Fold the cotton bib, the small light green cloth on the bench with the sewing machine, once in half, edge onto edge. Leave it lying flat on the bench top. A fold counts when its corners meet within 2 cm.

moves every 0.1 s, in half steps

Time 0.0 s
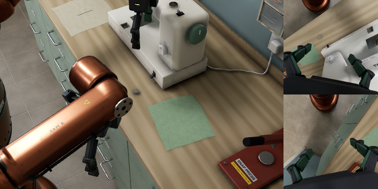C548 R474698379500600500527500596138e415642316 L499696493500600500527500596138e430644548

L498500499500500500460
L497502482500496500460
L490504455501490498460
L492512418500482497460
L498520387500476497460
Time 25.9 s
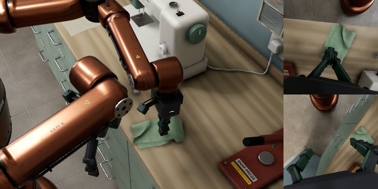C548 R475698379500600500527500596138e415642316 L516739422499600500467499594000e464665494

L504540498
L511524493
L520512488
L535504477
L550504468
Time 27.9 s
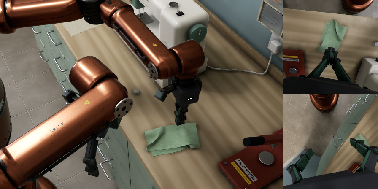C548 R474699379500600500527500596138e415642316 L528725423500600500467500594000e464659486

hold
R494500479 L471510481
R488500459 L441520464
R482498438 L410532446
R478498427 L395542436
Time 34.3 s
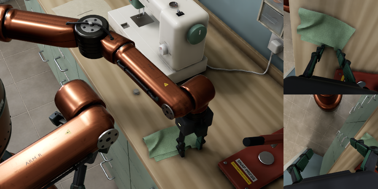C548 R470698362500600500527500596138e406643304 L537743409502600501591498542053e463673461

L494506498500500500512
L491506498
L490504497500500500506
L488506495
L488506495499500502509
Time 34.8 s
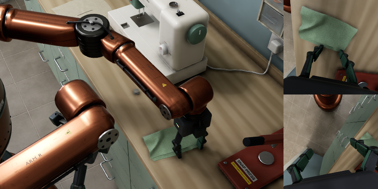C548 R470698362500600500527500596138e406643304 L536744408502600501591498542070e463673463

L488506495
L490504497
hold
L494504498
hold
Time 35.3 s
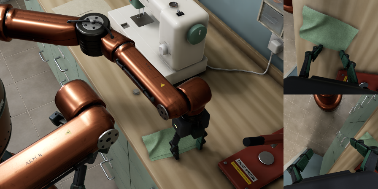C548 R470698362500600500527500596138e406643304 L535744408502600500591498542076e464673464

hold
hold
L497494500502500501500
L496480502500500503500
L493448502e503466500
L491412505e504446511
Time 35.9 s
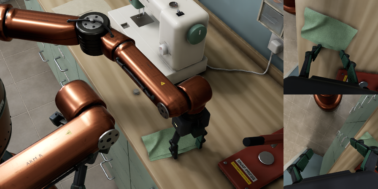C548 R470699362500600500527500596138e406643304 L534741408501600501591499542077e464672464

L481380510500500503500e501430524
L473366514e500426534
L465370517e500430544
L462388518499500502500e499440551
L469422516e501456537
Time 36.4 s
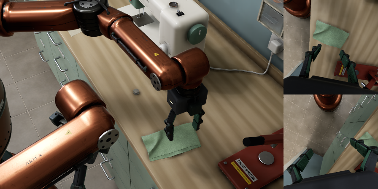C548 R470698362500600500527500596138e406643304 L529718410500600500591499542076e464659471

hold
hold
L496494502
hold
hold
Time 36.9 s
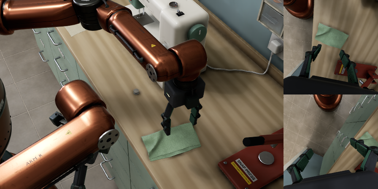C548 R470699362500600500527500596138e406643304 L527714411500600500591500542077e464656474

hold
hold
hold
L498500499
L498500499
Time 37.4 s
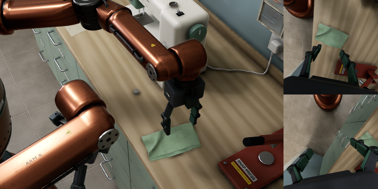C548 R470699362500600500527500596138e406643304 L527714411500600500591500542076e464656474

hold
hold
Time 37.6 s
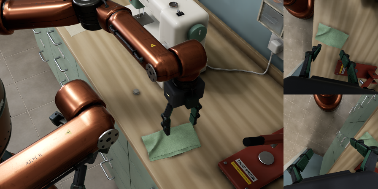C548 R470698362500600500527500596138e406643304 L527714411500600500591500542076e464656474

hold
hold
hold
hold
hold
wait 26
done
